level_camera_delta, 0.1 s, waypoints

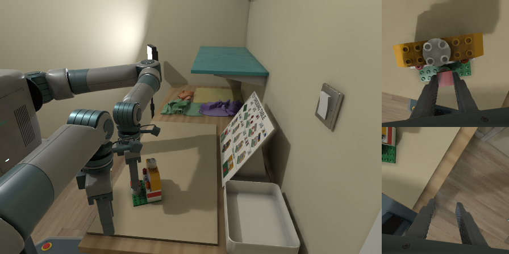R -196 466 422, 0 100 0, 32 0 -95, 44. L -190 539 664, 0 100 0, 31 0 -95, 31. Base. Camera 1384, 1 44 90, 100 -2 0

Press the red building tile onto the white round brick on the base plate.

R500500500499500500500 L500502500500500500469 B500500500
